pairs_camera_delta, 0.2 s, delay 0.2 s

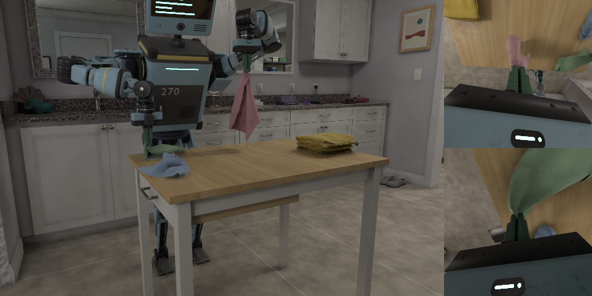R -288 -18 1170, 2 98 18, 89 -10 45, 3. L 107 -338 1282, 3 98 17, -95 8 -29, 3. Base. Camera 1017, -1 -98 -18

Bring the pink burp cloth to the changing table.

R: position x=-11 y=+23 z=-10 rotation rx=-0.2 ry=+0.0 rz=+0.0 grip=+1 | L: position x=-3 y=+4 z=-2 rotation rx=+0.3 ry=-9.3 rz=-0.9 grip=+1 | base forward=+0 left=+0 turn_left=+0.0
